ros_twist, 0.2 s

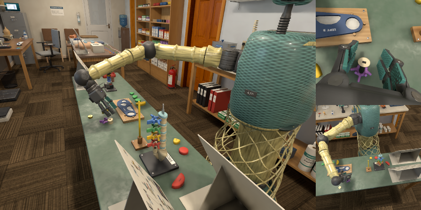R 730 -516 829, -46 32 -82, 57 82 0, 58. Base. Camera 1103 365 1316, -57 -70 -44, -78 62 3

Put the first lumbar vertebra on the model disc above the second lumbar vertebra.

twist: {linear: {x: 0.001, y: -0.005, z: -0.052}, angular: {x: 0.00, y: 0.00, z: 0.00}}
gripper: {position: 0.058}
cmd_vel: {linear: {x: 0.000, y: 0.000}, angular: {z: 0.00}}
